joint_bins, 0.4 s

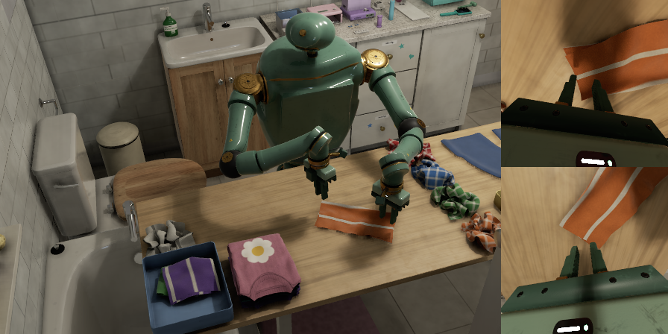R joints 78 29 -63 112 122 -136 18, 474 -102 98, 7 5 -100, 95 30 8, 22. L joints 78 8 -56 65 102 -132 30, 607 75 54, 1 0 -100, -90 -45 -1, 30. Torso joints 239. Base. Camera 1690 -587 1243, -77 16 -62, 26 96 -7

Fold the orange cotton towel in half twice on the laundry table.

128 128 128 128 128 128 128 50 124 153 114 172 151 125 208 70 128 128 128 128
